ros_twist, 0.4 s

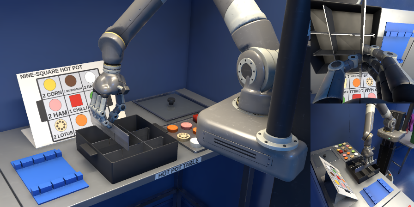R 574 98 168, 2 11 -99, 21 97 11, 0, tips 0 -11 175, 30 8 178, 0 9 177, -30 9 178. Base. Camera -329 878 725, 61 -70 -38, -75 -67 3

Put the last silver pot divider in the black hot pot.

twist: {linear: {x: -0.022, y: -0.055, z: -0.002}, angular: {x: 0.00, y: 0.00, z: 0.00}}
gripper: {position: 0.000}
thumb: {thumb_x: 0.000, thumb_y: 0.000, thumb_z: 0.000}
index: {index_x: 0.000, index_y: 0.000, index_z: 0.000}
middle: {middle_x: 0.000, middle_y: 0.000, middle_z: 0.000}
ring: {ring_x: 0.000, ring_y: 0.000, ring_z: 0.000}
cmd_vel: {linear: {x: 0.000, y: 0.000}, angular: {z: 0.000}}
